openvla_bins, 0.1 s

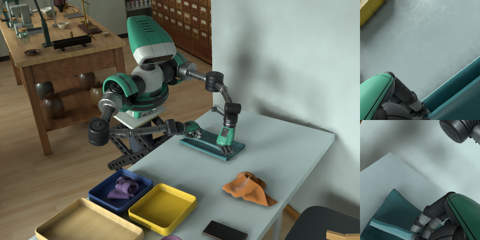R 68 85 2003, 31 66 68, 59 -70 41, 0, tips 16 45 122, 22 58 126, 4 55 124, -13 52 122, -28 53 110. L 223 145 1879, 29 69 67, 60 -67 43, 0, tips 15 -41 125, 21 -51 126, 3 -50 126, -13 -47 122, -27 -49 110. Base. Camera 1075, -6 -88 -47

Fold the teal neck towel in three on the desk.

128 129 128 128 128 128 0 128 128 128 128 128 128 128 128 128 128 128 128 128 128 128 127 129 128 128 128 128 0 128 128 128 128 128 128 128 128 128 128 128 128 128 128 128 128 128 128
